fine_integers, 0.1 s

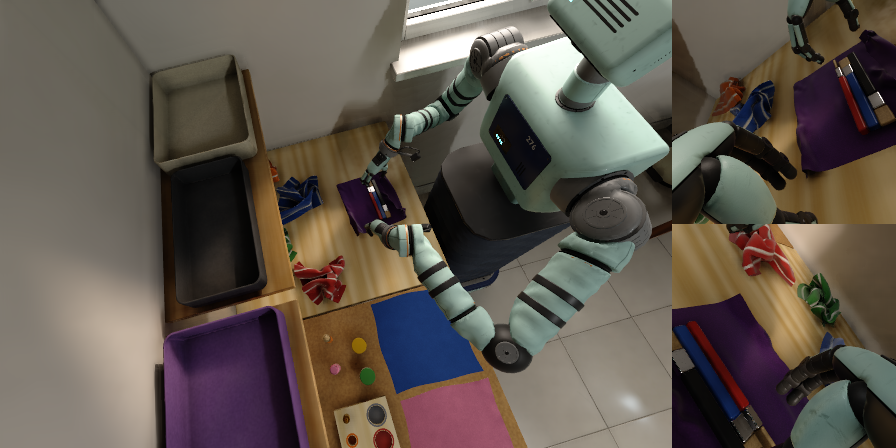R 357 -178 68, 0 0 -100, 95 30 0, 52, tips 12 7 105, 18 71 105, 3 71 106. L 415 36 98, 0 0 -100, -49 87 0, 30, tips 13 -18 105, 18 -60 106, 3 -61 105. Base. Camera 568 332 955, -4 -40 -92, -96 25 -7
35655,-17756,6782,18618,25291,13,5169,1242,709,10458,1764,7130,10521,306,7145,10552,41466,3565,9820,-7915,30398,6,3035,1258,-1776,10451,1782,-6035,10567,335,-6106,10535,0,0,0

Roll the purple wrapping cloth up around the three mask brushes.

35655,-18439,7203,18129,25663,-4,5168,1254,659,10457,1762,7148,10521,309,7163,10555,41464,3567,9819,-7916,30399,0,3010,1254,-1788,10451,1780,-6015,10563,346,-6055,10534,4,-10,-2
